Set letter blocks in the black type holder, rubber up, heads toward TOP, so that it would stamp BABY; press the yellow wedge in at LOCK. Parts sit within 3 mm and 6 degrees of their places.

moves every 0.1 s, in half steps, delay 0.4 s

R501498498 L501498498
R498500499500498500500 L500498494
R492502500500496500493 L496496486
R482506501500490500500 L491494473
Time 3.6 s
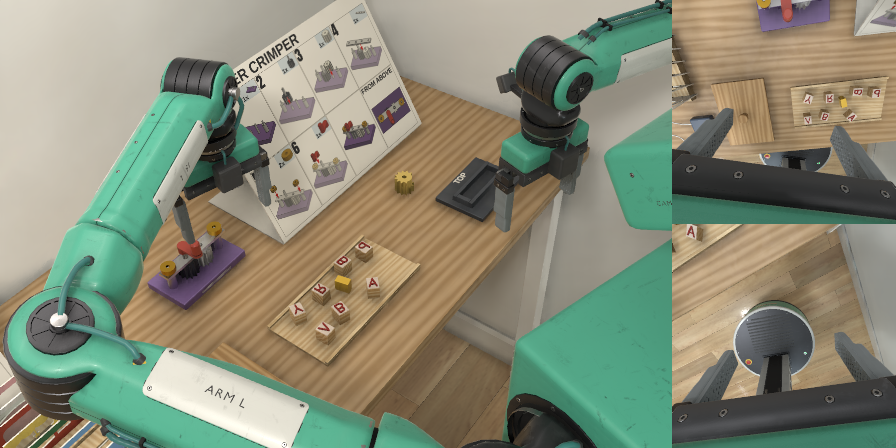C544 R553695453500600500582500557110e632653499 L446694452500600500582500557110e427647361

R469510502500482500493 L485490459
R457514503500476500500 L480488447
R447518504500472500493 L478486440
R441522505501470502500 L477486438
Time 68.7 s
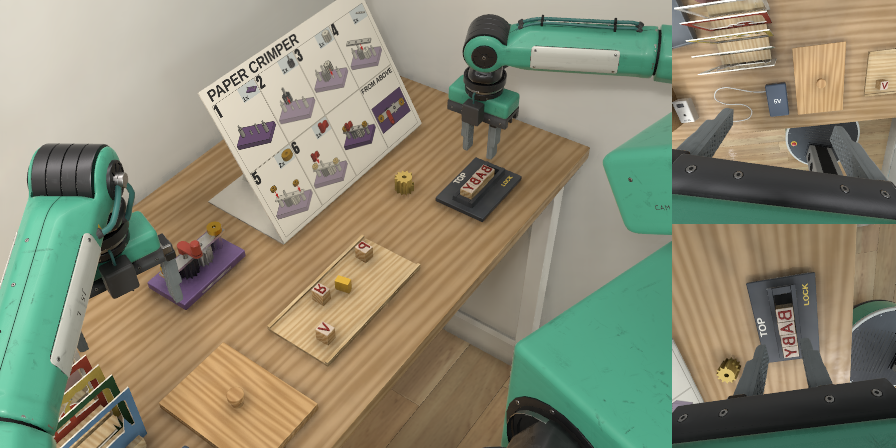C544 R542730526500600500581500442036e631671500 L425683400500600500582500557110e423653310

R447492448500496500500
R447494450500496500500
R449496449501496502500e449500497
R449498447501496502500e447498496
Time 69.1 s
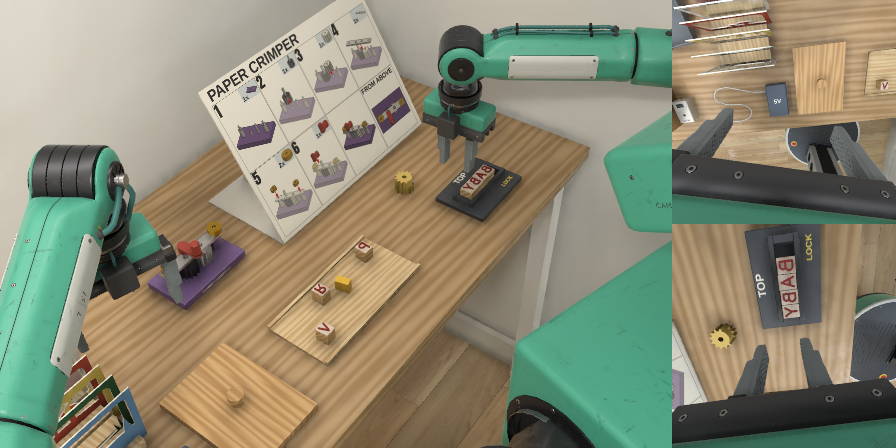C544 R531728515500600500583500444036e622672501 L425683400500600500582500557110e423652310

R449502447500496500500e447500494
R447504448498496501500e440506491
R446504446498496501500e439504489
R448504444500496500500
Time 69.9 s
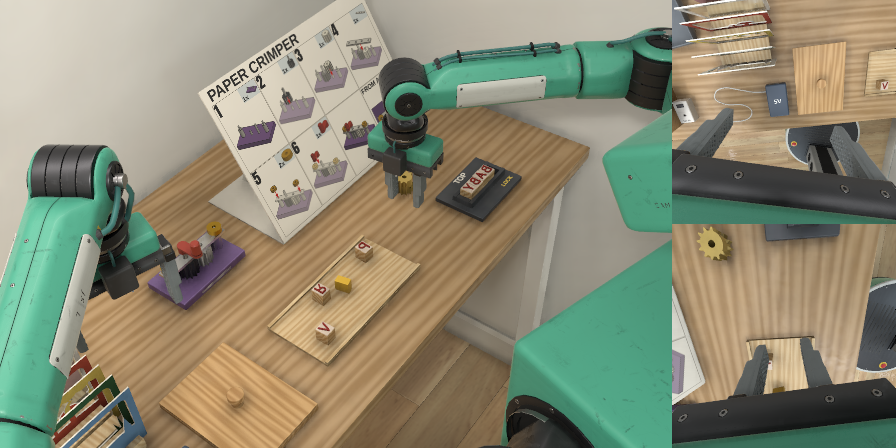C544 R508729494501600500586499449036e599672498 L425683400500600500582500557110e423652310

R450514451e444508478
R452520453501496502500e446506477
R460528459501494502500
R468536467
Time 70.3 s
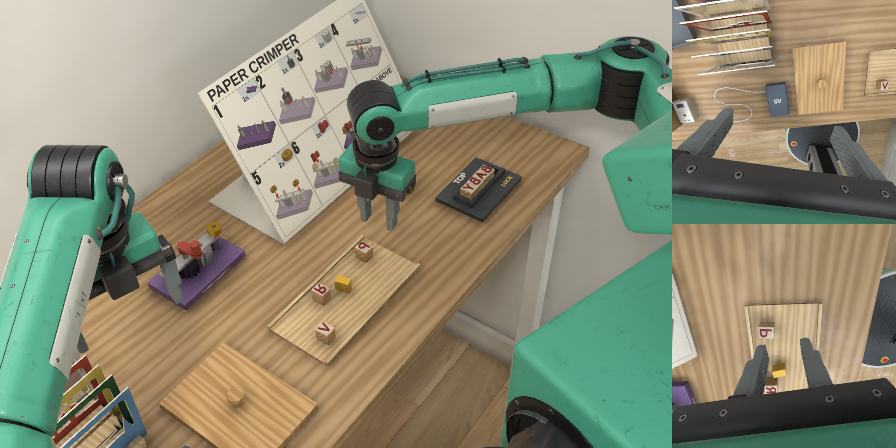C544 R496730483501600500587499451036e587674495 L425683400500600500582500557110e423652310

R479536477500496500500
R488532485500496500500
R495524491
R500516494
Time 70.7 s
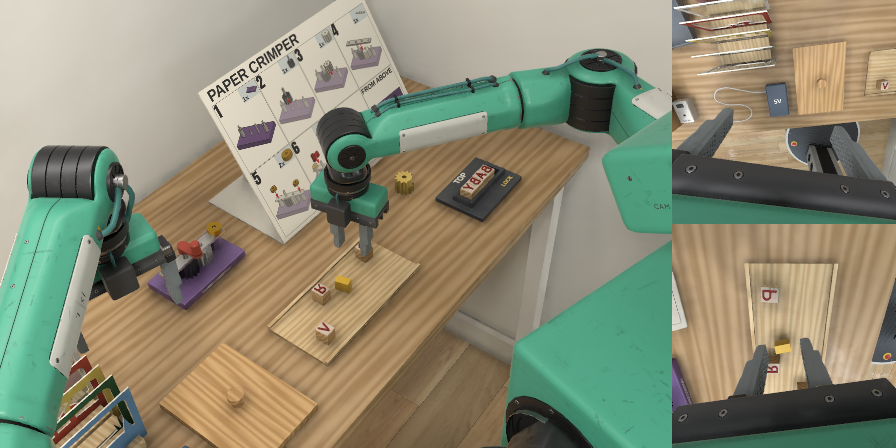C544 R486735474500600500589500455036e577676490 L424683400500600500582500557110e423652310

R503506497
hold
hold
R504502501
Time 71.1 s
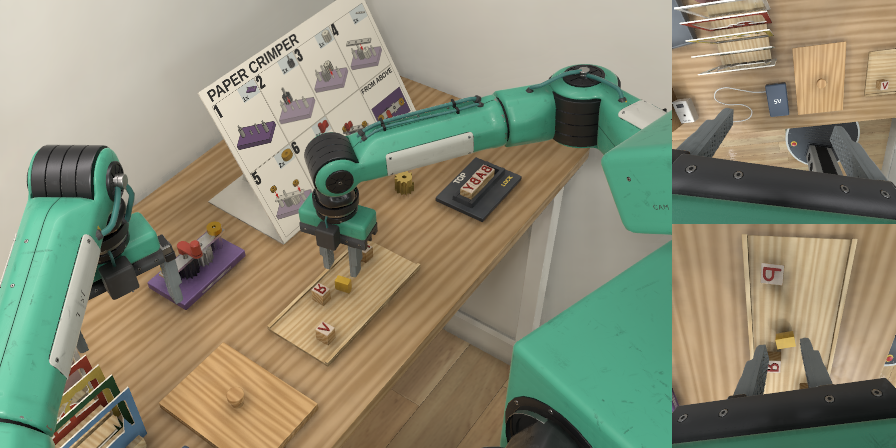C544 R484742471501600500590500456036e575680488 L425683400500600500582500557110e423652310

R504508501500498500500
R505512503
R505514503500498500497
R504514501
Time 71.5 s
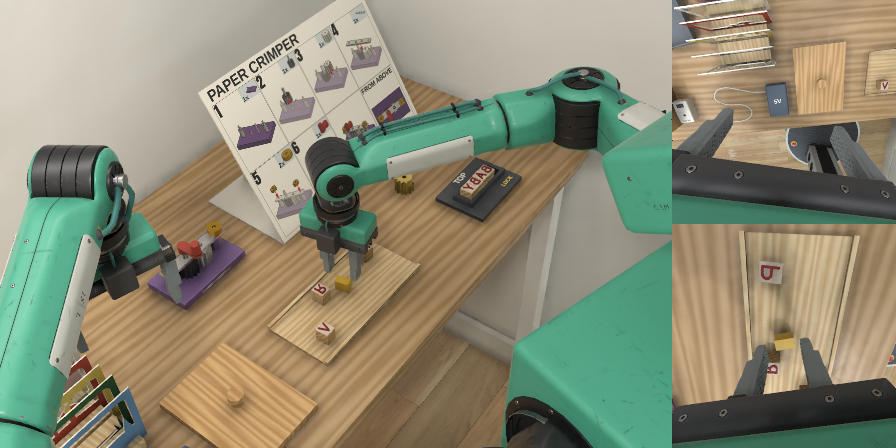C544 R484743470500600500590500456036e575680489 L425683400500600500582500557110e423652310

R504514499501500502496
R502512499
R502510499
R502504499
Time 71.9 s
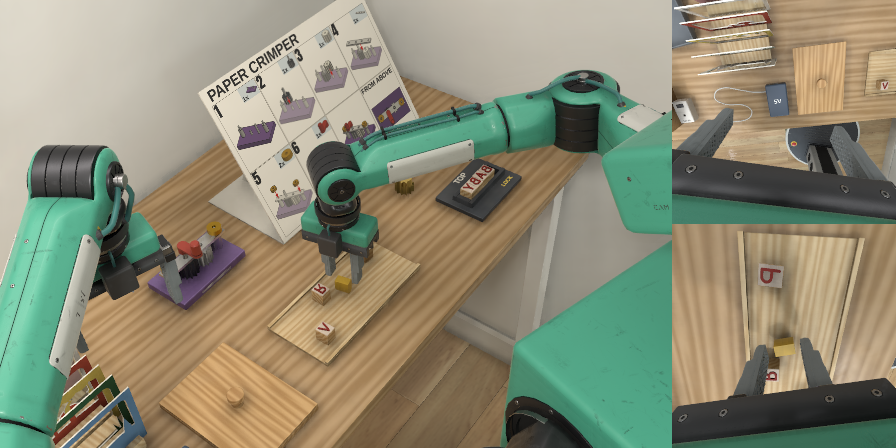C544 R484746471501600500591499458033e575682488 L425683400500600500582500557110e423652310

hold
R504498499500500500496
hold
R502498499500500500496
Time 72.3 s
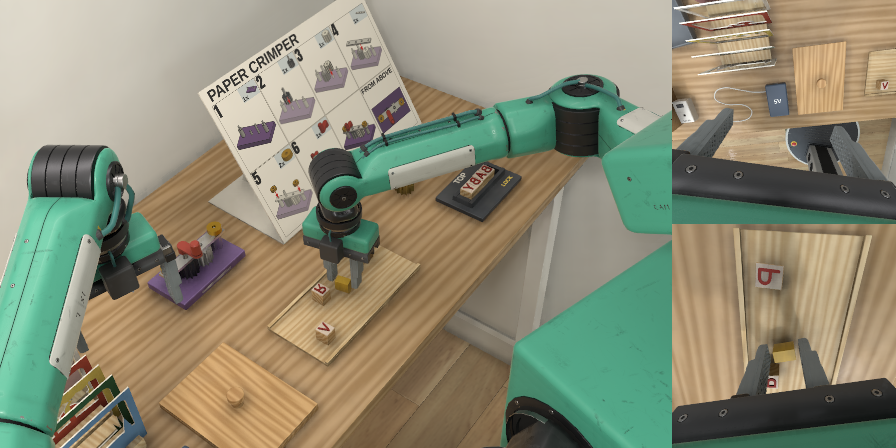C544 R484748471500600500591500458032e575683488 L425683400500600500582500557110e422652310

hold
R502498499500500500496
hold
R504498499500500500496
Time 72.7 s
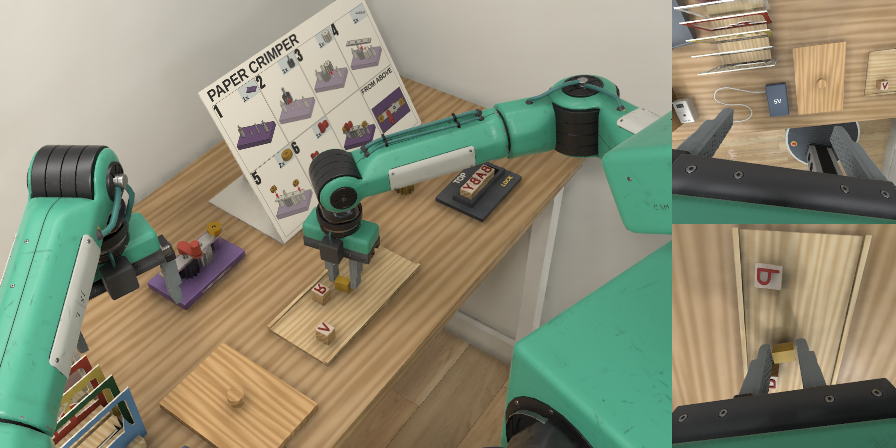C544 R484748471500600500591500458024e575683488 L425683400500600500582500557110e423652310

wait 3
R502494501
R502490501
R502484499
R504478499
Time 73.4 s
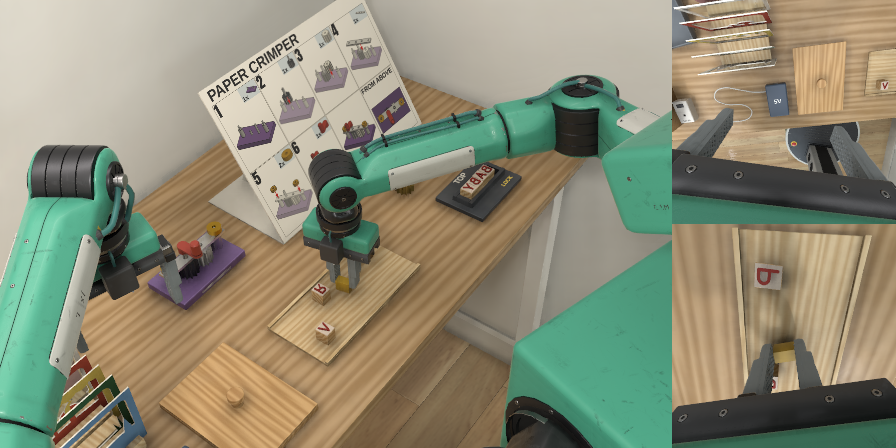C544 R484748471500600500591500458023e575683488 L425683400500600500582500557110e423652310

R502470499
R502462499e496478501
R502456499e496474501
R503452503500502500500e496474501
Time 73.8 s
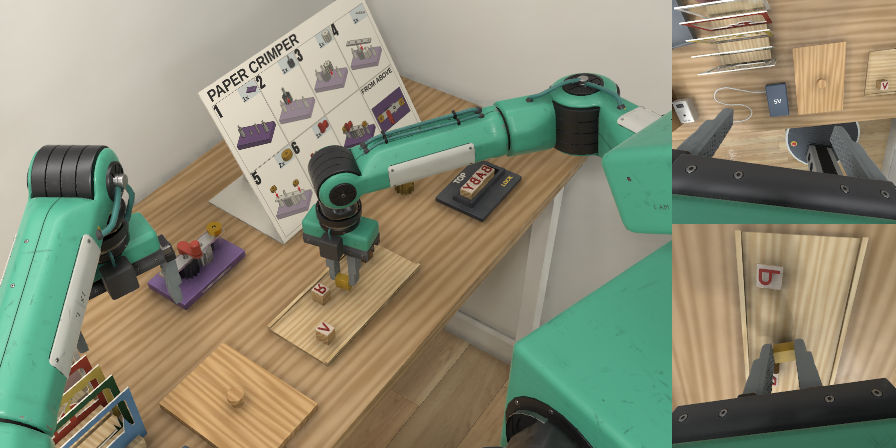C544 R484746471500600500591500458023e576682489 L425683400500600500582500557110e423652310

R511454511
R522458521500504500500
R535468530500504500500
R543478536500504500500
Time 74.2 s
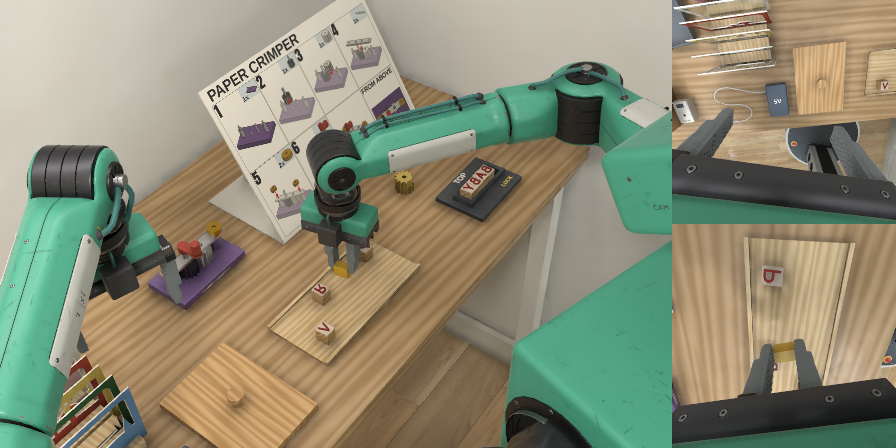C544 R484737471500600500590500457023e576677489 L425683400500600500582500557110e423652310

R546486540500504500500
R544488540500504500500
R544490540500504500500e543494515
R544490540500504500500e541494514
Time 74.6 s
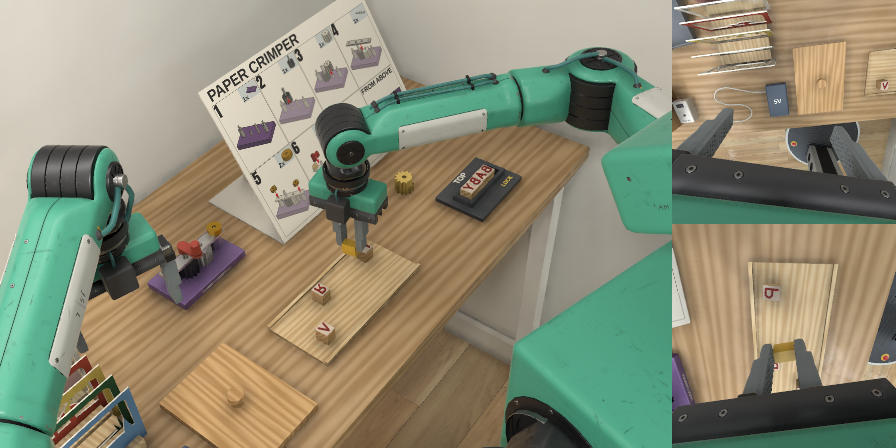C544 R490731477500600500589500455023e582674493 L425683400500600500582500557110e423652310

R546492540e543496513
R546496541500504500500e540500512
R546494541e538500511
R546494540500504500500e542498510
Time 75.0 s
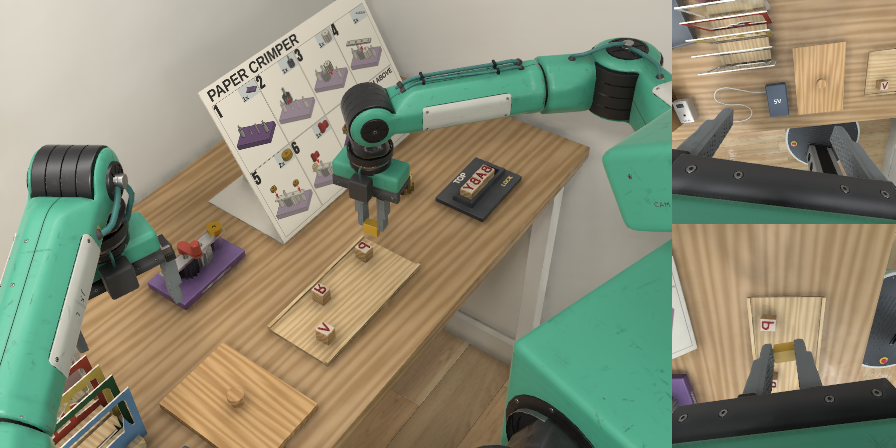C544 R499729486500600500588500452023e592672496 L425683400500600500582500557110e422652310

R546496540e539500508
R548496541500504500500e541498508
R548498541
R546498541500504500500
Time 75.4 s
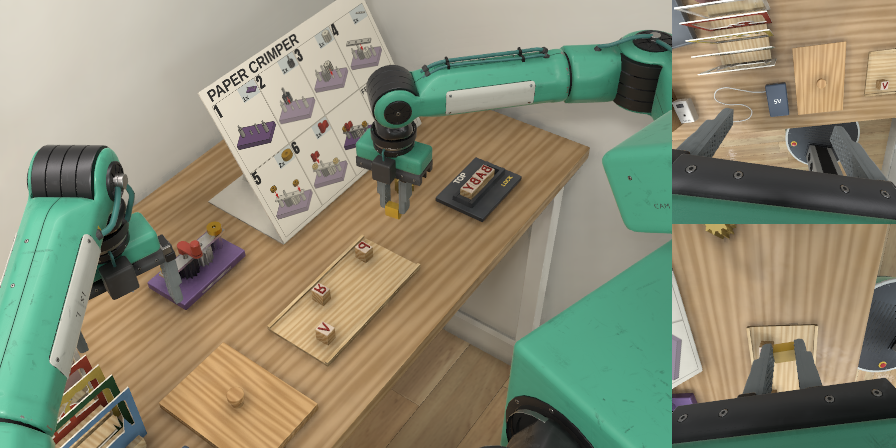C544 R508728494500600500587500450023e602672499 L425683400500600500582500557110e423652310

R546498541
R546498541499504498500
R546498541
R546500540500504500500
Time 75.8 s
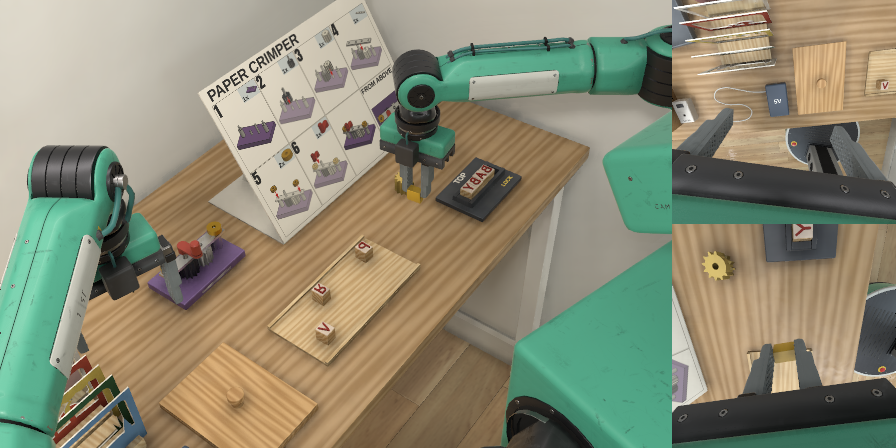C544 R518728503500600500585500448023e611672500 L425683400500600500582500557110e423652310

R546500540e535498501
R546500540500502500500e537492500
R546500541500504500500 Le499502504
R544502542500504500500e531506498
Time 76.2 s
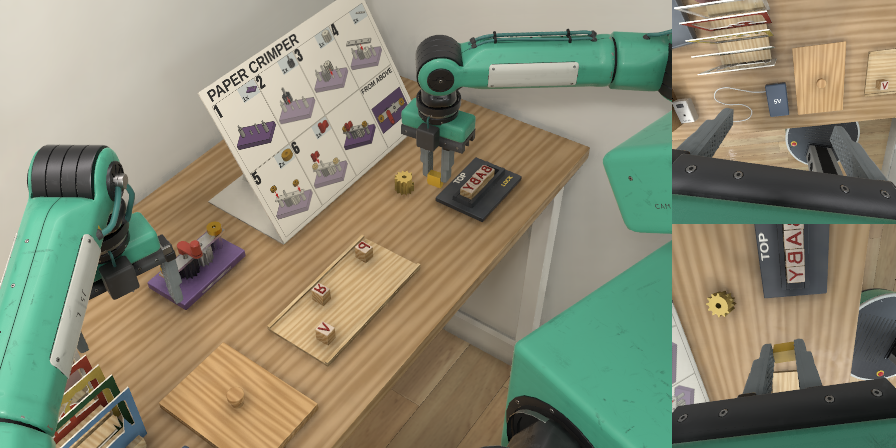C544 R527728512501600500584499446023e619672501 L425683400500600500582500557110e423652310

R544498540e531504498
R548506539500504500500
R546502541
R544502540502504499500
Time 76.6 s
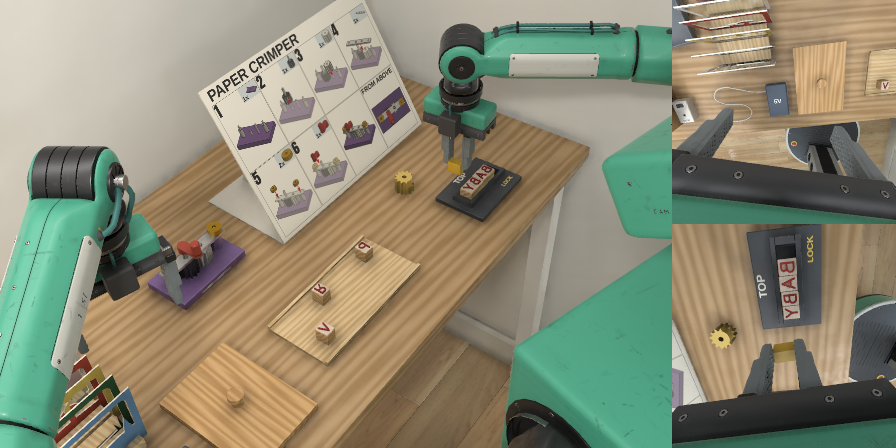C544 R536728521500600500583500444023e627671501 L425683400500600500582500557110e423652310

R544506540502504499500
R543508538500504500500
R538512533500504500500
R532518527
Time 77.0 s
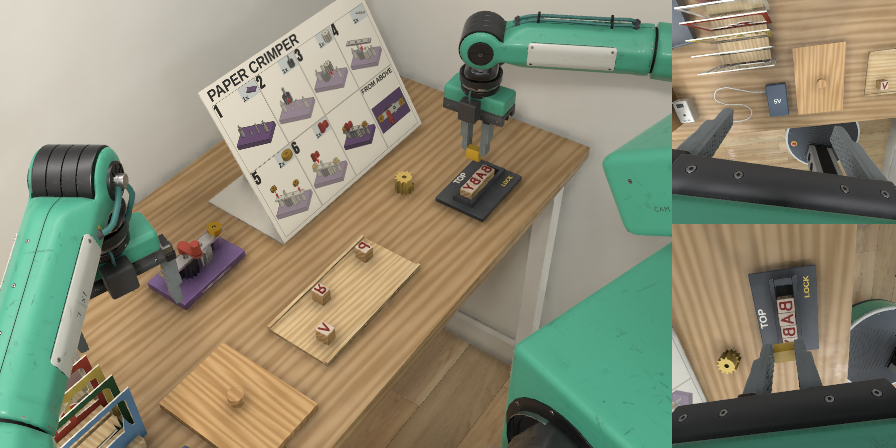C544 R545729530500600500581500442023e634672500 L425683400500600500582500557110e423653310

R520526513500502500500
R509532504500502500500
R504530499
R502524499e496506499
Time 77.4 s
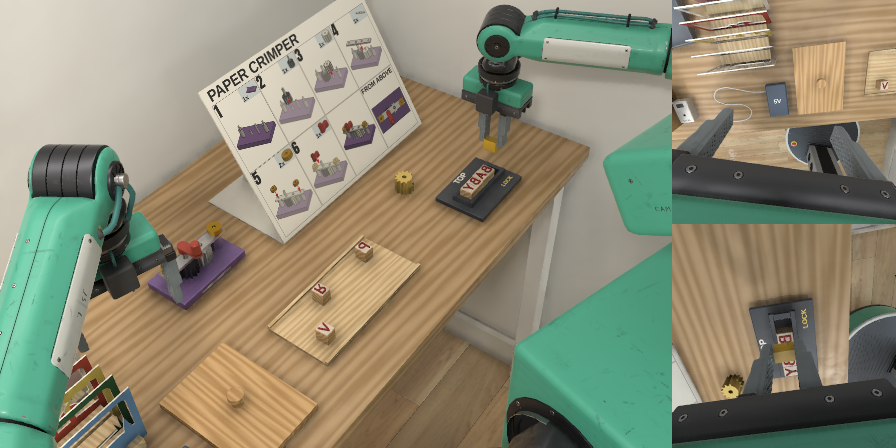C544 R553732537500600500580500440023e638673499 L425683400500600500582500557110e423653310

R500516500e496504499
R500510500e494502500
R502504499500502500500
hold
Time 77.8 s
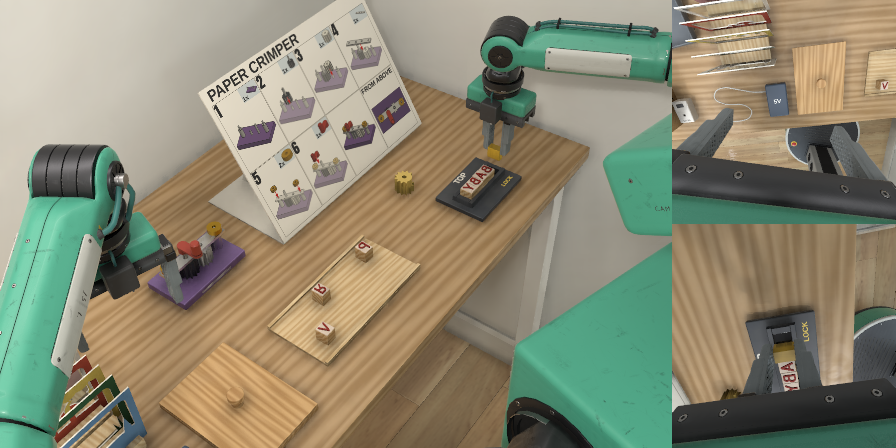C544 R554738538501600500579500439023e639676499 L425683400500600500582500557110e423652310

hold
hold
R499498498500500500492
R499502498
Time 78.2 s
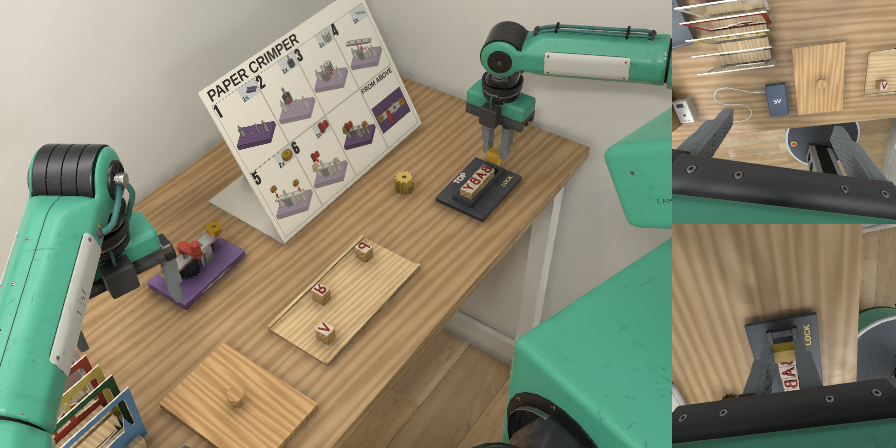C544 R554740538500600500579500438023e638676499 L425683400500600500582500557110e422652310

R497504497
R497506497
R497508497
R498508499
R499508498
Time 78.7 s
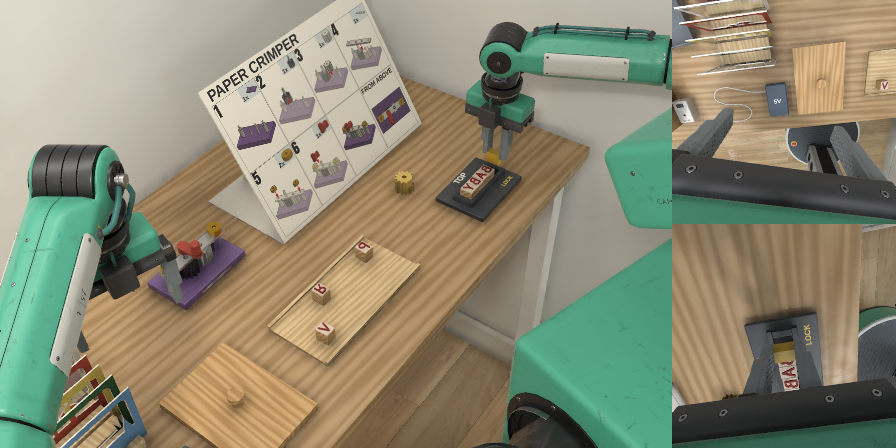C544 R554741538501600500579499438023e638676499 L425683400500600500582500557110e422652310

R499508498
R501510498
R502508499
R502508499
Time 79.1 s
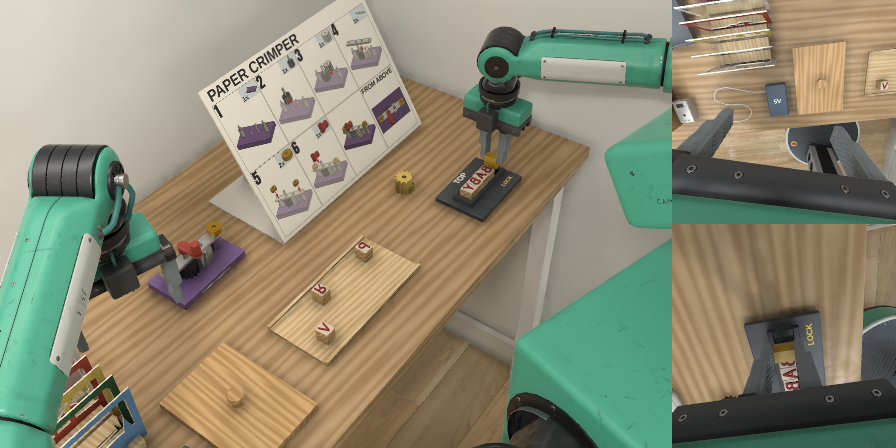C544 R553742537501600500579499438023e637677499 L425683400500600500582500557110e422652310

R502508499
R501508498
R501508498
R501506498
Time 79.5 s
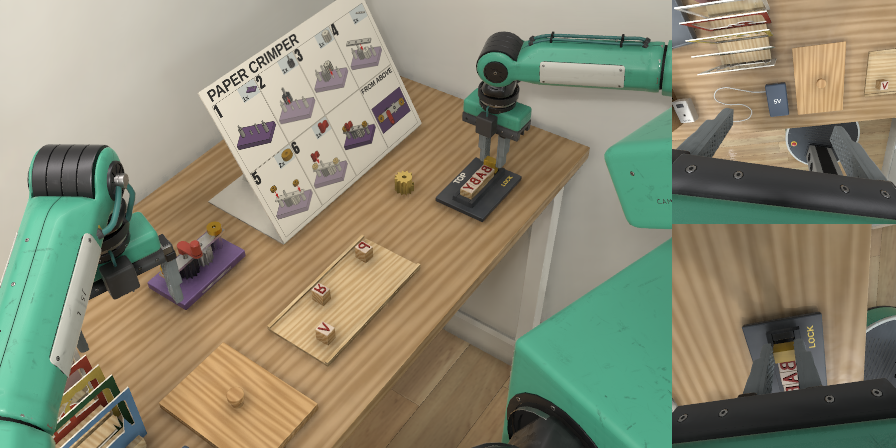C544 R553745537501600500579499438023e637678499 L425683400500600500582500557110e422652310

R499504498
R499504498
hold
R500502500501500502500
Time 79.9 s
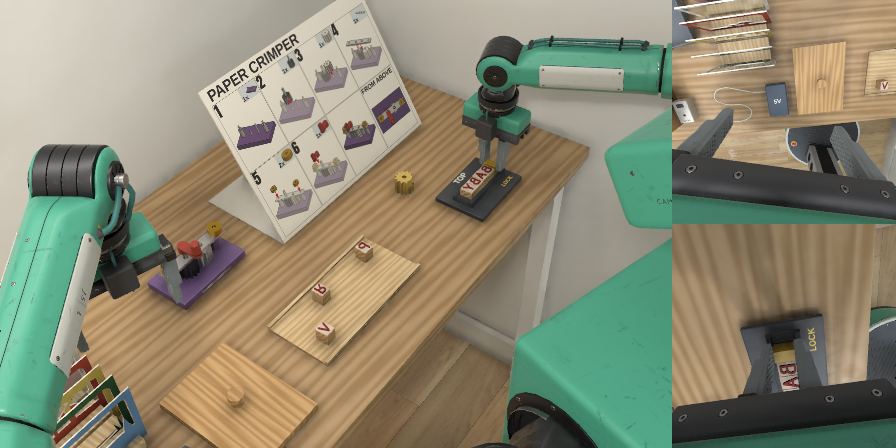C544 R553747537501600500579499438023e637679499 L425683400500600500582500557110e422652310

R499502498
R499502498
hold
R499502498
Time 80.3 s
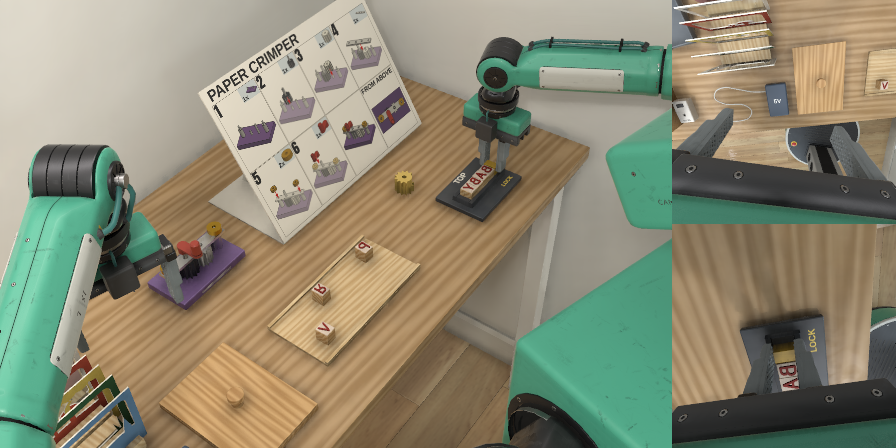C544 R553747537500600500579500438023e637679499 L425683400500600500582500557110e422652310

R499504498
R499506498
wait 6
R499504498
R499502498
R499500498
R499496498
R499494498
hold
R501492498
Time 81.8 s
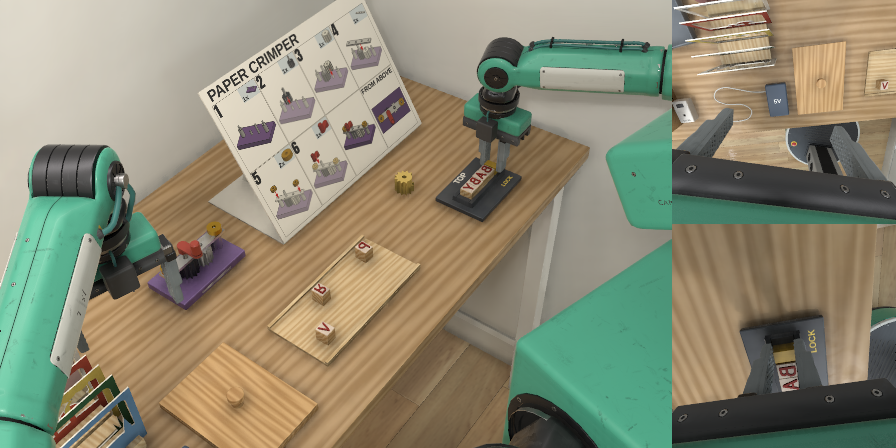C544 R553747537500600500579500438023e637679499 L425683400500600500582500557110e422652310

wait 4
R499496498500500500517
R499498498500500500522
R501498498
R501498498
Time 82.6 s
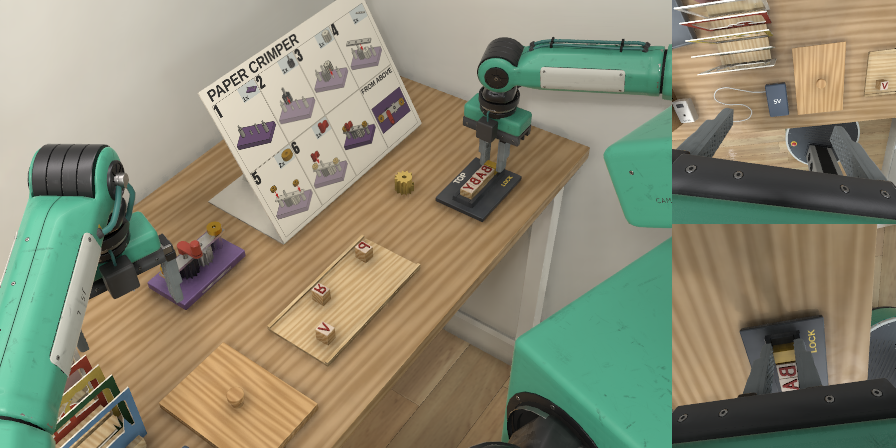C544 R553747537500600500579500438023e637679499 L425683400500600500582500557110e423652309

hold
hold
hold
R501490498500500500503
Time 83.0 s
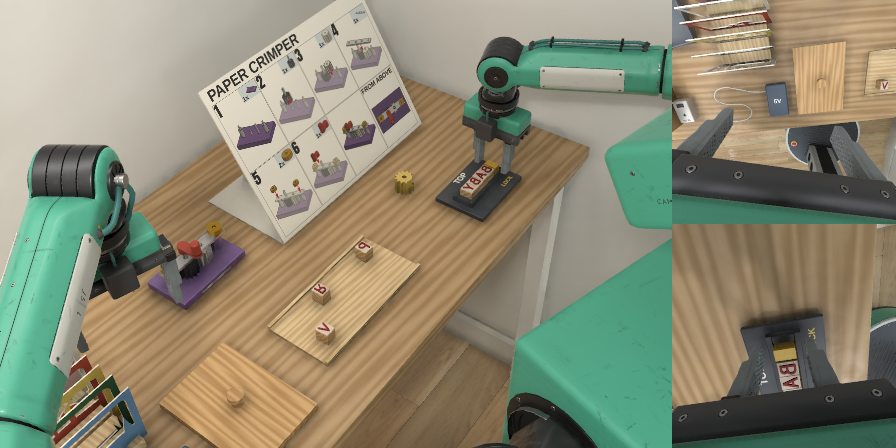C544 R553746537500600500579500438045e637679499 L425683400500600500582500557110e422652310

R501482498500500500512
R502466499
R502454499500500500513
R499440498e495472503
R495432495500500500512
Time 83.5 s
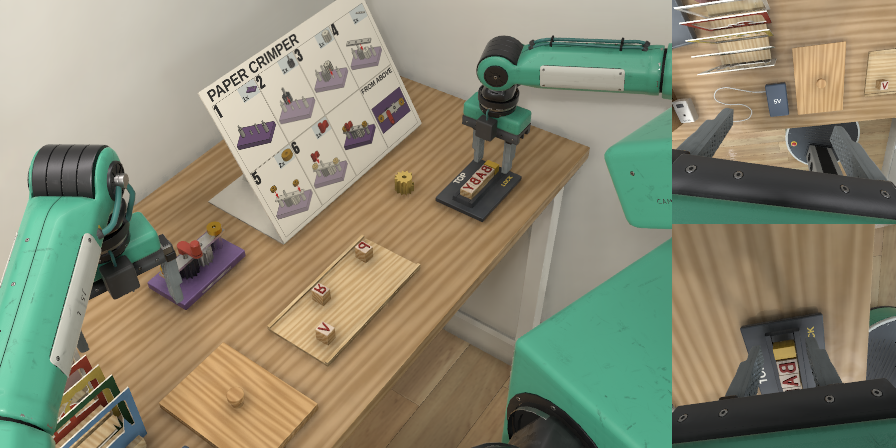C544 R553745537500600500579500438057e637678499 L425683400500600500582500557110e422652310

R490432484
R484440471500500500506
R480450456
R476458442500500500504
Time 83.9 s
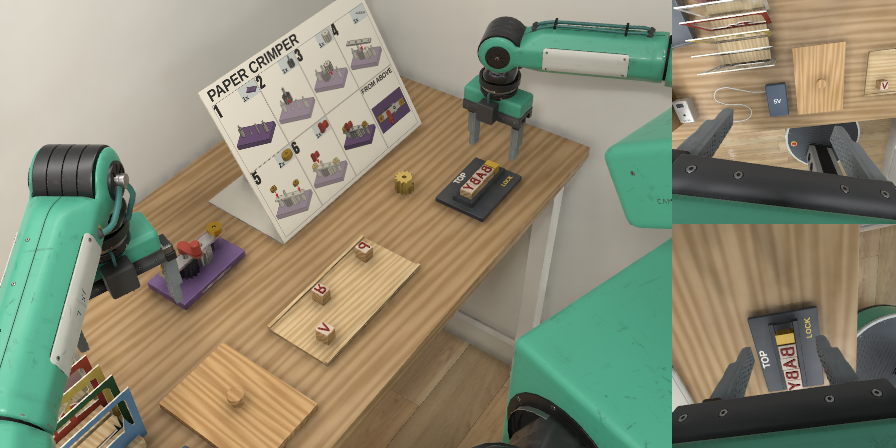C544 R552733537500600500579500438082e638673499 L425683400500600500582500557110e422652310

R473466437
R472472435498500501504e480486503
R472476433
R474476433500500500503
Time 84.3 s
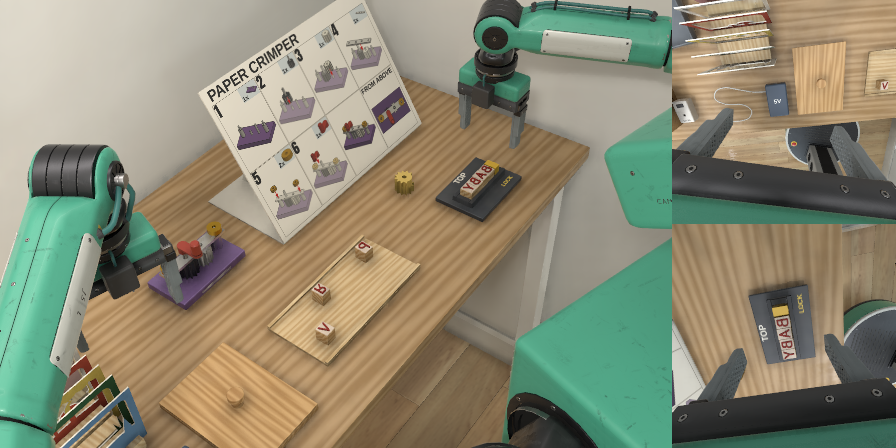C544 R548723529500600501579500438092e637670500 L425683400500600500582500557110e422652310

R474476433
R474476433500500500503
R476478432
R476480432498500501503e471488501
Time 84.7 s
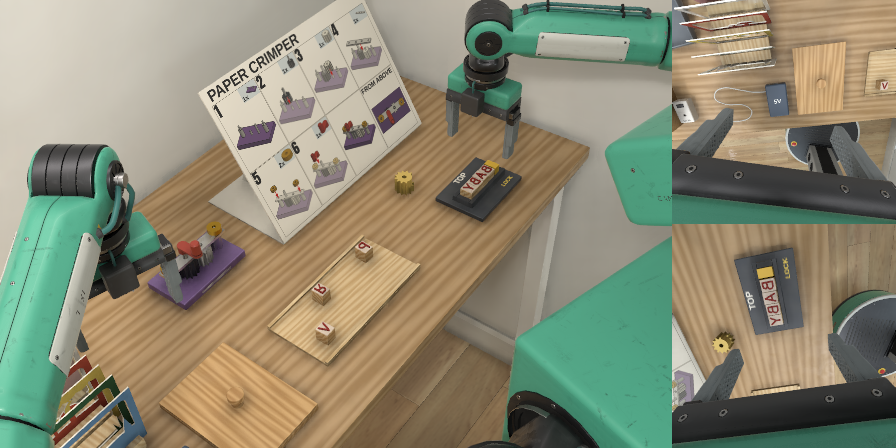C544 R542717515500600500579500438099e634667500 L425683400500600500582500557110e422651309

R476480432
R478480431500500500503
R476480432
R477484436
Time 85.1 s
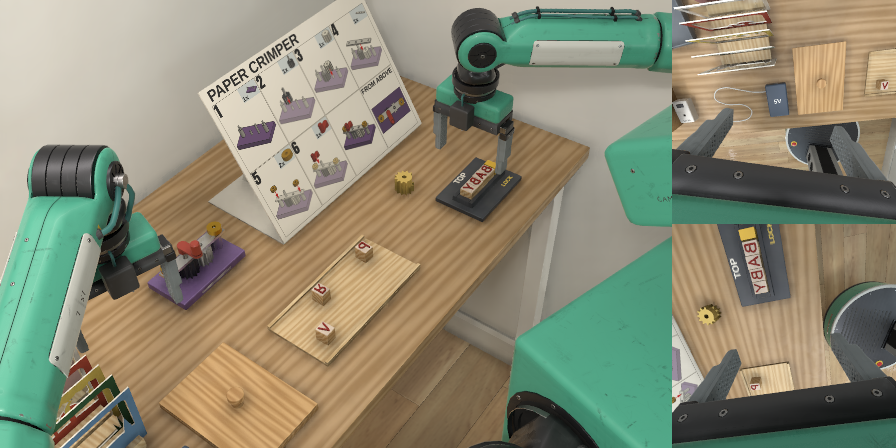C544 R536713501500600500579500438105e629665501 L425683400500600500582500557110e422652310

R479484444
R483486453
R491490467
R496494478
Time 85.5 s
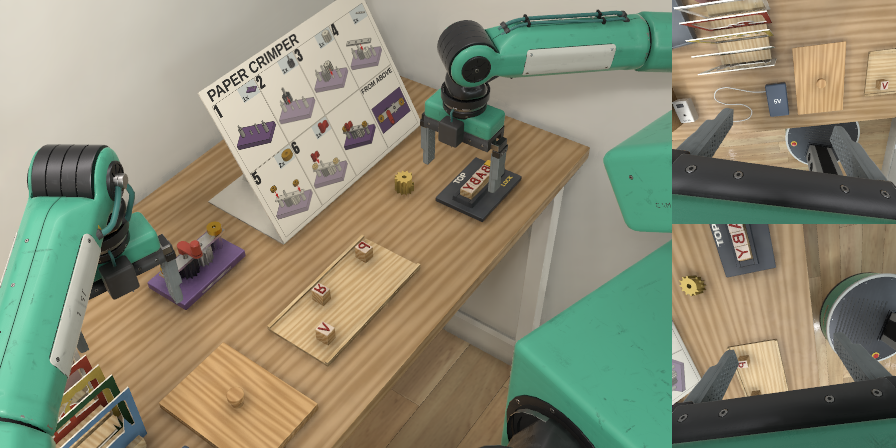C544 R530709487500600501579500438108e622663501 L425683400500600500582500557110e423652310

hold
R501498496
R504498499
hold
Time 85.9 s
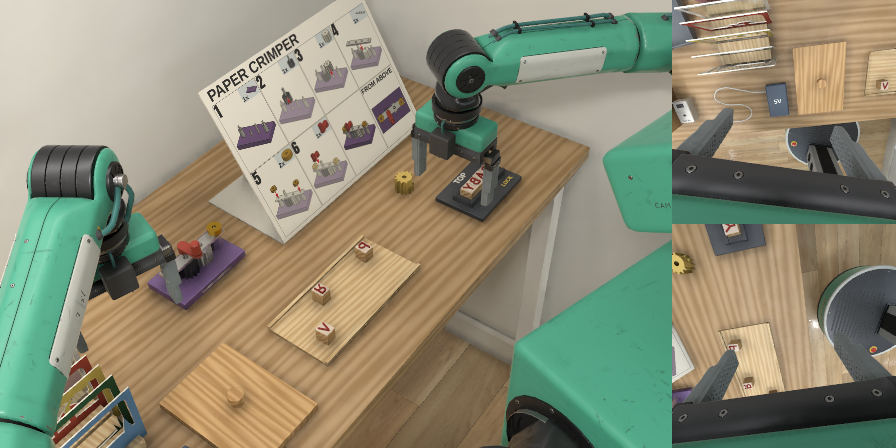C544 R527707479500600500579500438108e617662501 L425683400500600500582500557110e423652310

hold
hold
hold
hold
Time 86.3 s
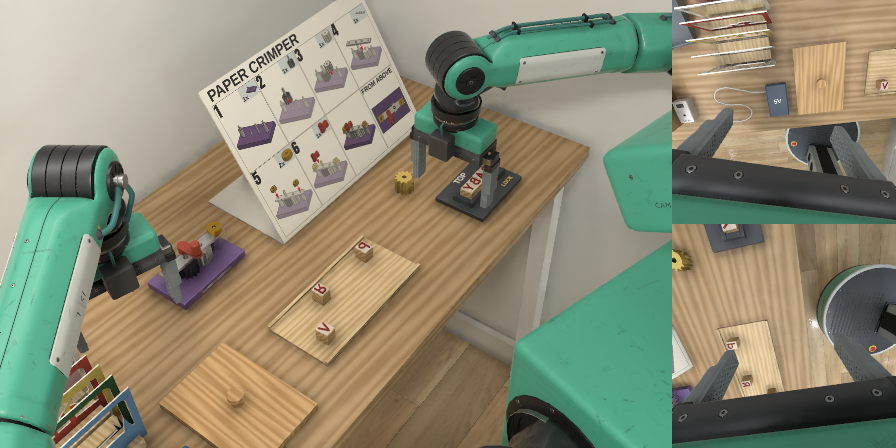C544 R527707479500600500579500438108e617662501 L425683400500600500582500557110e423652310

hold
hold
hold
hold
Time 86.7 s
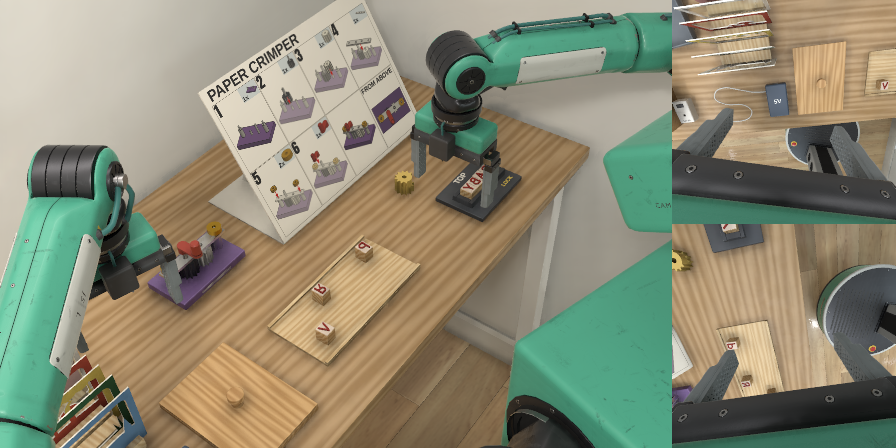C544 R527707479500600500579500438108e617662501 L425683400500600500582500557110e423652310

done
